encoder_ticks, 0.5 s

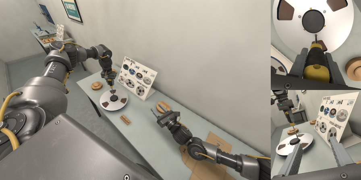R joints 55 21 -109 102 33 -17 -128, 497 97 211, 50 86 -9, 86 -50 0, 55. L joints 93 52 -114 66 -71 10 127, 552 537 186, 0 0 -100, -37 93 0, 33. Torso joints 873. Base. Head 30 46. Camera 119 40 750, 60 35 -72, 50 -87 0
2672,2287,809,3204,2421,1858,586,55,3109,2638,747,2804,1244,2166,3497,33,873,0,0,2048,2388,2572

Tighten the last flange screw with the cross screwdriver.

2673,2286,809,3203,2420,1858,588,55,3142,2630,667,2818,1293,2204,2956,0,873,0,0,2048,2388,2572
